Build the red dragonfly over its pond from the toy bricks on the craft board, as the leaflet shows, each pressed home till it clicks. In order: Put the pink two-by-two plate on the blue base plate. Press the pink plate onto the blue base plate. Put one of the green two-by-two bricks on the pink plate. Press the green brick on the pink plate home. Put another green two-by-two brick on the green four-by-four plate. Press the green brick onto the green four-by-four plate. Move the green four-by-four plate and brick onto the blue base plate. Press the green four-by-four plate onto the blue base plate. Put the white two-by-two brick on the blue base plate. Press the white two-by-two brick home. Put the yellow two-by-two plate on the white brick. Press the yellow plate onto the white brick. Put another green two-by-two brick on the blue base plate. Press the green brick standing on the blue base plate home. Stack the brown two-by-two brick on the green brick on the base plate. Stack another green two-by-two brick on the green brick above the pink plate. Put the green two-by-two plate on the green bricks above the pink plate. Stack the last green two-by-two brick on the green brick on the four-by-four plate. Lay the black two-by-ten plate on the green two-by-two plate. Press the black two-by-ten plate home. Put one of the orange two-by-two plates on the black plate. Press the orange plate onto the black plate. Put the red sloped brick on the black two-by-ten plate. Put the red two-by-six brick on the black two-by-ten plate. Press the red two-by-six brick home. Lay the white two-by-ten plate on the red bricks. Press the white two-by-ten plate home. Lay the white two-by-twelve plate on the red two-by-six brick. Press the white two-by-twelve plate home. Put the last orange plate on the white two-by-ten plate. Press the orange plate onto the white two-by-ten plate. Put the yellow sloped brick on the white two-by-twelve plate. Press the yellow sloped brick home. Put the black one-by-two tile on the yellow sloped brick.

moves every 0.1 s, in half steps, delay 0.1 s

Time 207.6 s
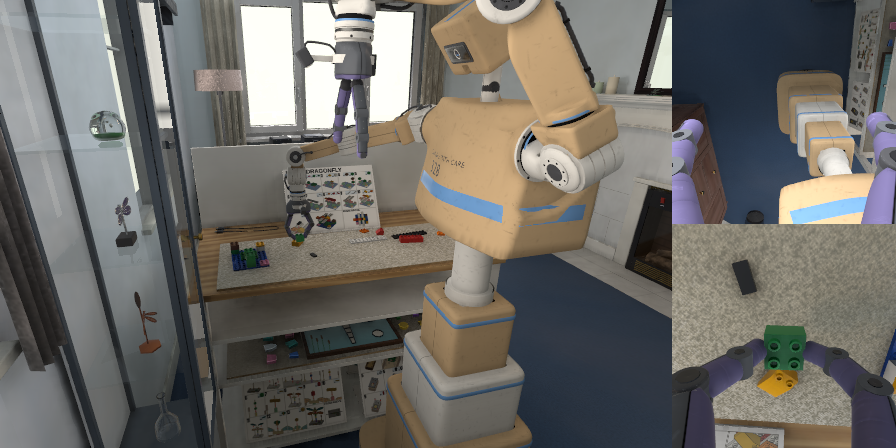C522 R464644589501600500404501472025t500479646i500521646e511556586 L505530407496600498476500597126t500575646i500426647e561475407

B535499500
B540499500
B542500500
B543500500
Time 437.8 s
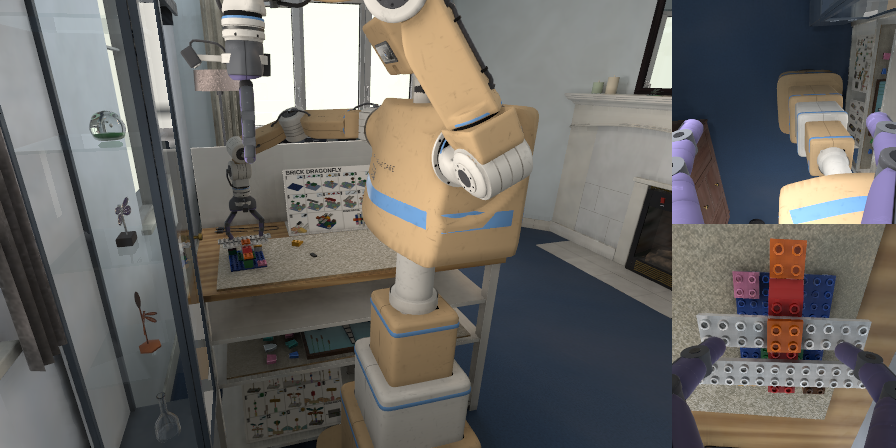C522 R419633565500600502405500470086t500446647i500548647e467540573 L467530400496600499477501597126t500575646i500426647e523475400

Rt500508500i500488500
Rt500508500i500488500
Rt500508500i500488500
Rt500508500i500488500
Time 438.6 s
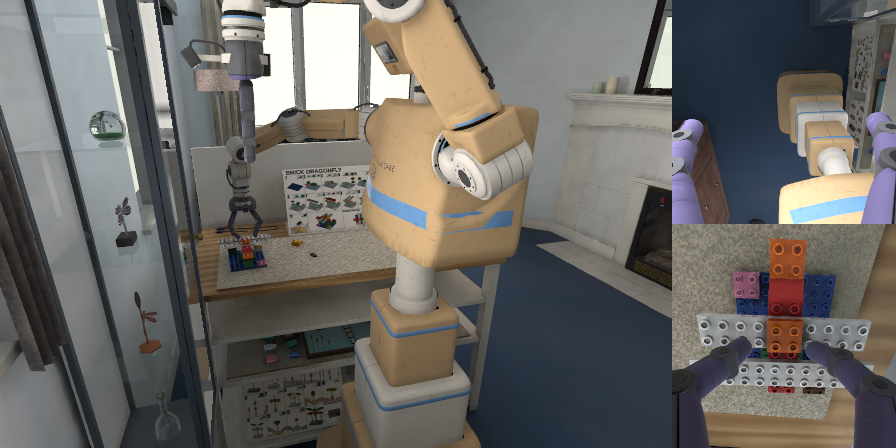C522 R419633565500600502405500470040t500468647i500524647e467540573 L467530400496600499477501597126t500575646i500426647e523475400

Rt500507498i500488497
Rt500505500i500499500
Rt500507499i500492498
Rt500502500i500505501
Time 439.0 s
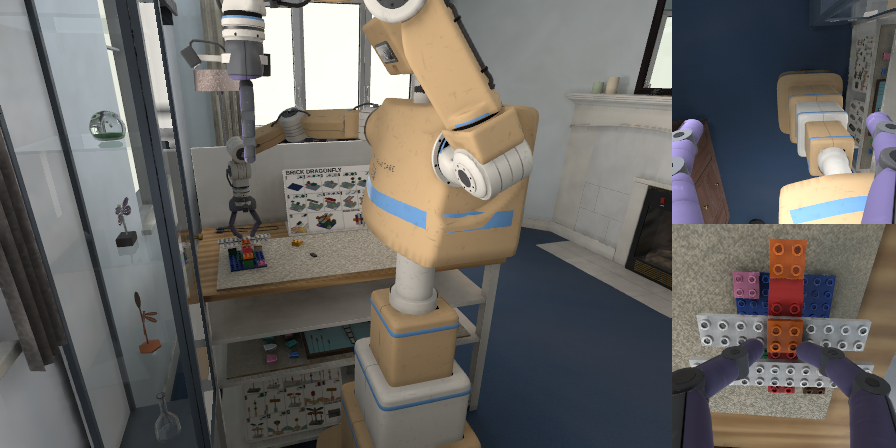C522 R419633565500600502405500470025t500477646i500518646e467540573 L467530400496600499477501597126t500575646i500426647e523475400

Ri500504501
hold
hold
hold
Rt500504500i500495500
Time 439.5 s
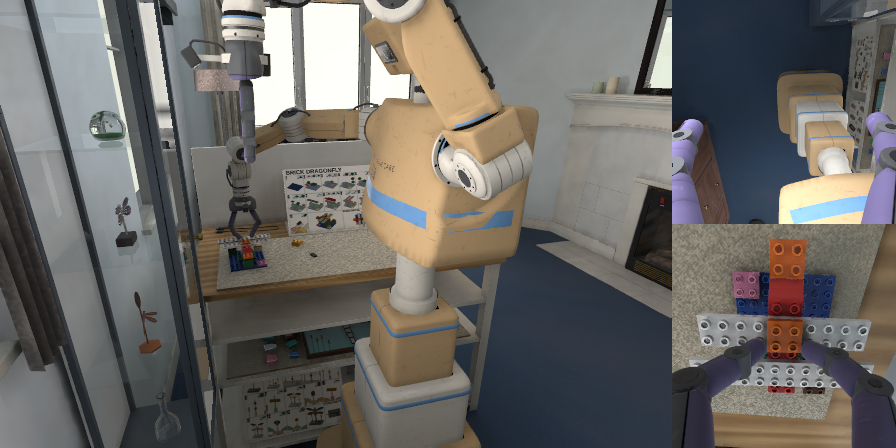C522 R419633565500600502405500470027t500478646i500522647e467540573 L467530400496600499477501597126t500575646i500426647e523475400

hold
Rt500504501i500495500
Rt500504501i500495500
Rt500505500i500495500
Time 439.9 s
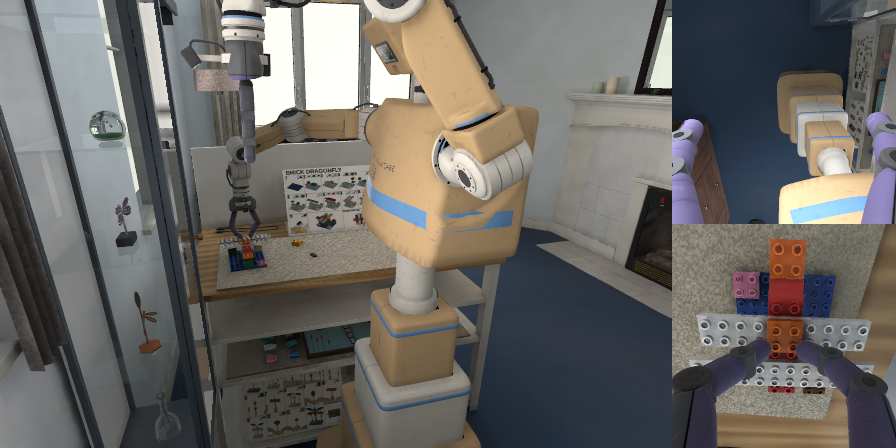C522 R419633565500600502405500470018t500482646i500517647e467540573 L467530400496600499477501597126t500575646i500426647e523475400

Rt500506500i500495500
Rt500503499i500496499
Rt500509496i500486494
Rt500504499i500494498
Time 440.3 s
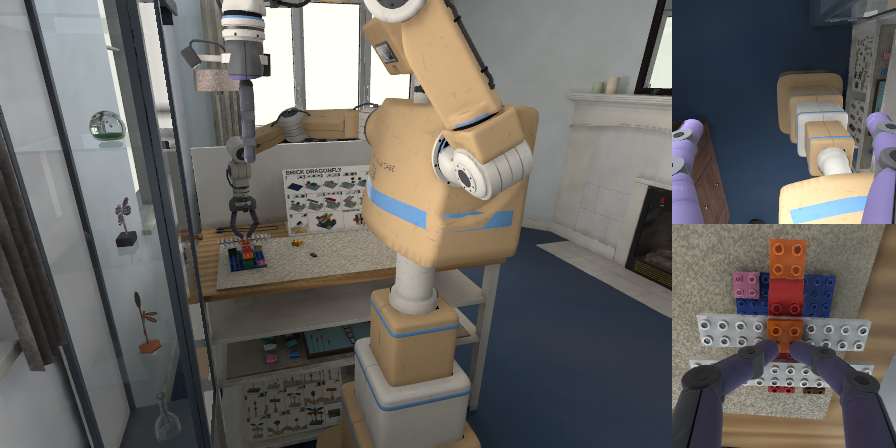C522 R419633565500600502405500470006t500488646i500511646e467540573 L467530400496600499477501597126t500575646i500426647e523475400

Rt500508497i500489495
Rt500496502i500505503
Rt500502499i500497499
Rt500498501i500504502
Rt500499501
hold
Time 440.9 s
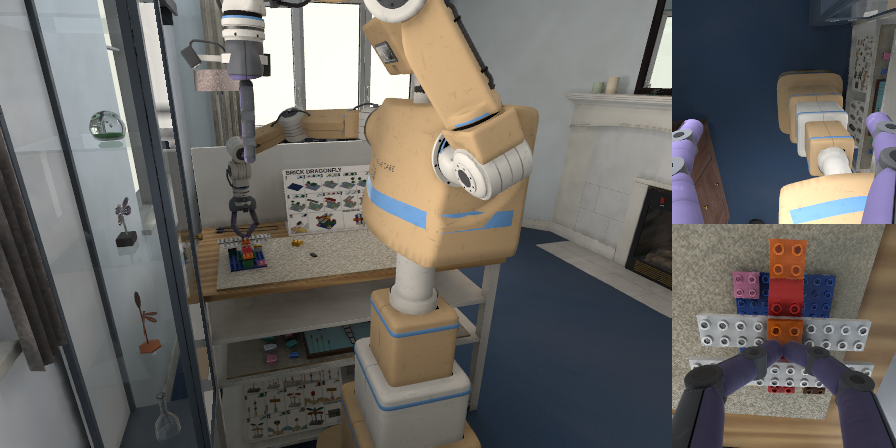C522 R419633565500600502405500470000t500491645i500507645e467540573 L467530400496600499477501597126t500575646i500426647e523475400

hold
R504500499498500498500
R502504500
R502508498498502498500
R504508497
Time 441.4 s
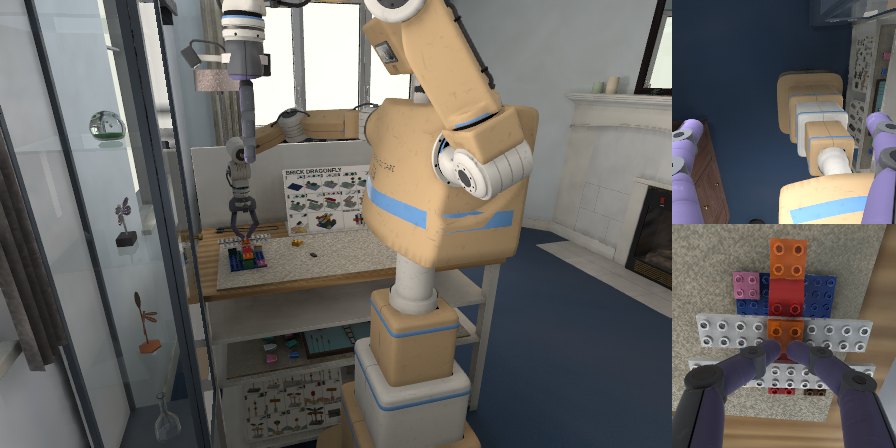C522 R419634565501600501405501470003t500490646i500509646e466541572 L467530400496600499477501597126t500575646i500426647e523475400

R504508497
R504508499
R504508499
R506506499i500502502
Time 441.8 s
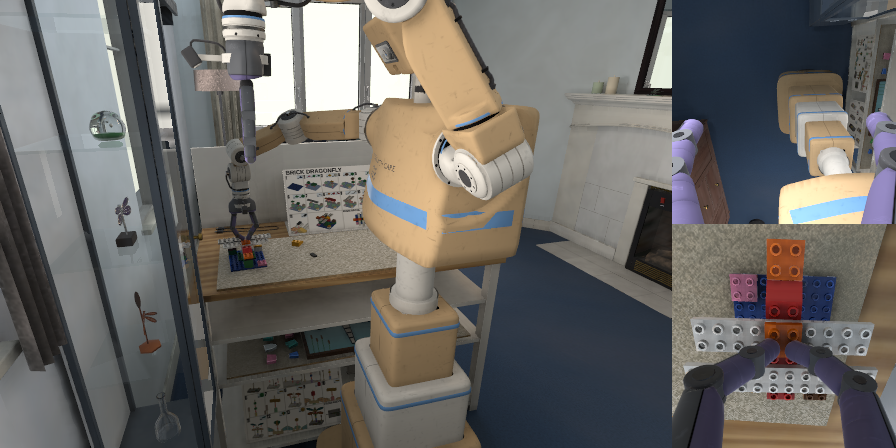C522 R419635565501600500404501471003t500488646i500508645e466542571 L467530399496600499477500597126t500575646i500426647e523475400

R506496499t500504498i500500501
R506488499t500507497i500495498
R506484499t500508497i500493497
R504482499t500499501i500502501
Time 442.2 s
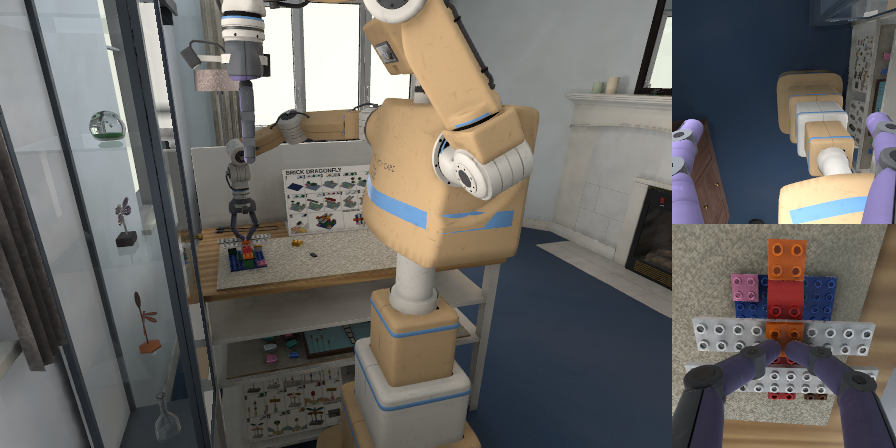C522 R419635565501600500404501471000t500491645i500508645e466542571 L467531400496600498477501597126t500575646i500426647e523476400

R506486499
hold
hold
hold
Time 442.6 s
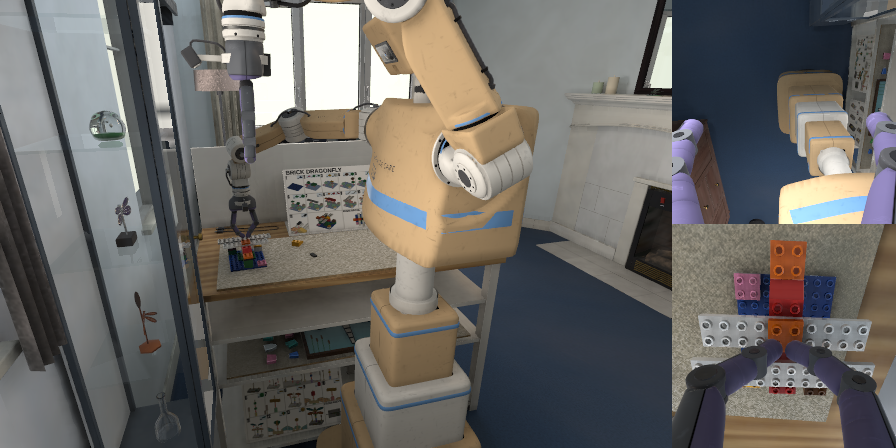C522 R419633565501600500404501471002t500490646i500509646e466540572 L467530400496600499477500597126t500575646i500426647e523475400

R517488511500504500500t500488500i500512500
R534482526500512500500t500479500i500521500
R556486543500520500500t500482500
R573498554500526500500
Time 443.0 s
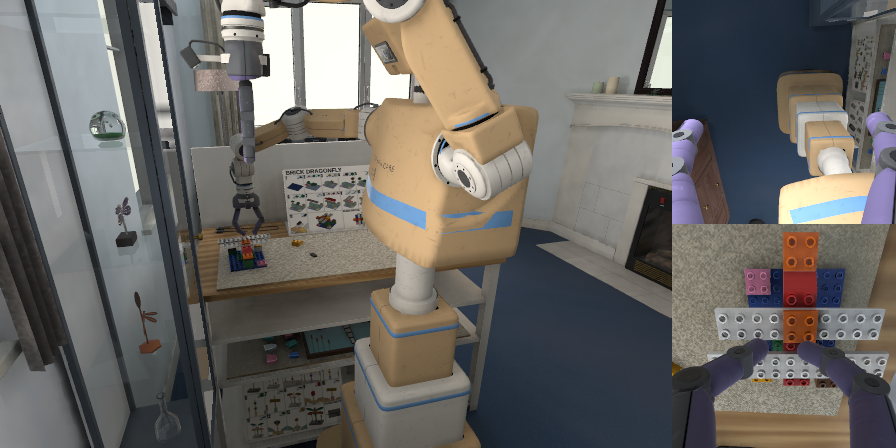C522 R423631569501600500403501476031t500475646i500522646e469539576 L467530400496600499477500597126t500575646i500426647e523475400

R585506566500530500500
R588508571500530500500
R586508572500532498500
R589508573500534498500
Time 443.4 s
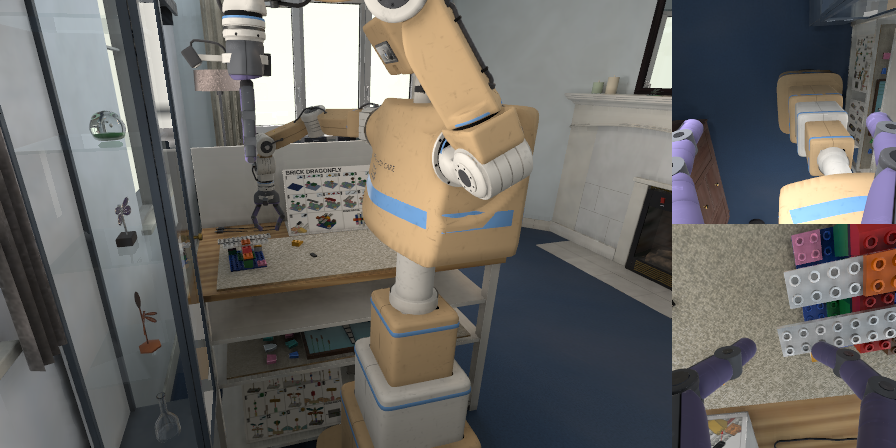C522 R440633583501600500400501497044t500470646i500530646e483540592 L467530400496600499477501597126t500575646i500426647e523475400

R588506570500532500500
R590508571500532500500
R586512570500532500500
R581520567500530498500
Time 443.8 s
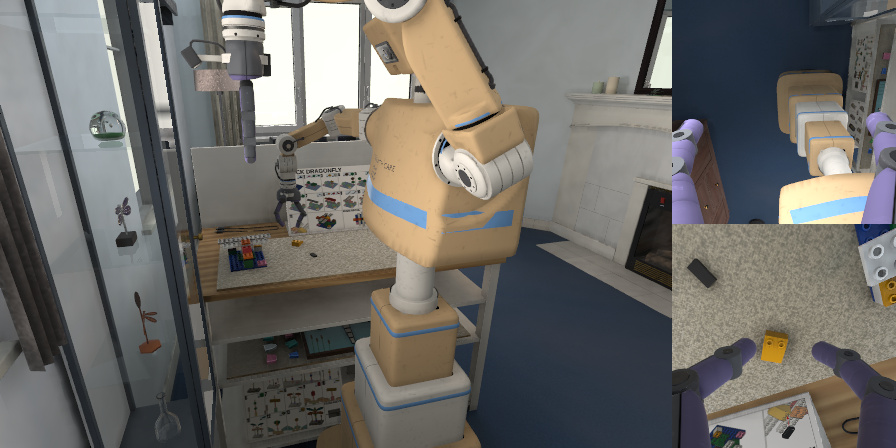C522 R458635597501600500402501520044t500470646i500530646e501540602 L467530400496600499477500597126t500575646i500426647e523476400

R569534555500524498500
R549544539500516500500
R529548523
R514540507
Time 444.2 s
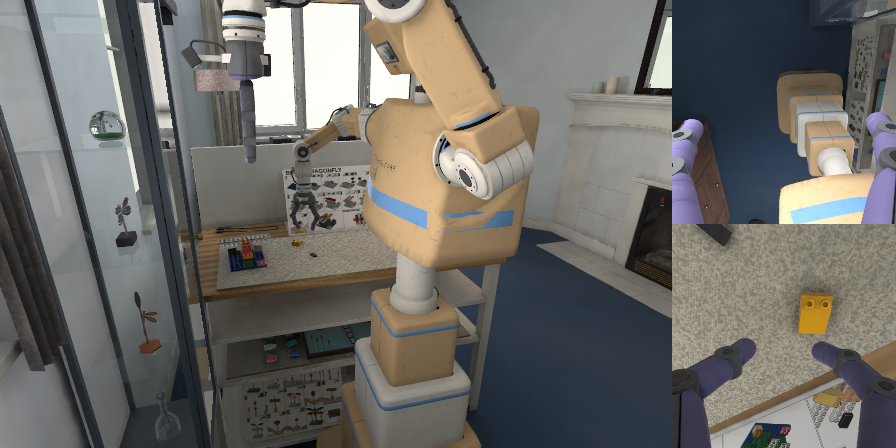C522 R470644608502600499407502535044t500469646i500530646e511541605 L467530400496600499477500597126t500575646i500426647e522476400

R506524501
hold
R502496498500502502500
hold
